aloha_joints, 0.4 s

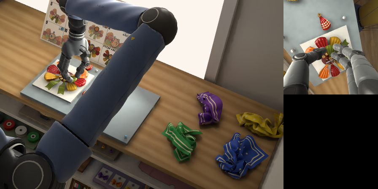R joints 117 13 -114 101 -70 35 22, 668 51 72, -22 -2 -97, -88 43 20, 17, tips 0 -25 177, 15 16 178, -15 12 178. Torso joints 553. Camera -436 -730 1416, 63 27 -73, 47 -88 8
[2.038, 0.225, -1.988, 1.770, -1.218, 0.607, 0.377, 0.11, 0.000, -0.025, 0.177, 0.015, 0.016, 0.178, -0.015, 0.012, 0.178, 0.553]

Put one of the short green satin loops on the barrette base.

[2.038, 0.224, -1.989, 1.769, -1.219, 0.607, 0.376, 0.13, 0.000, -0.030, 0.176, 0.015, 0.015, 0.178, -0.015, 0.013, 0.178, 0.553]
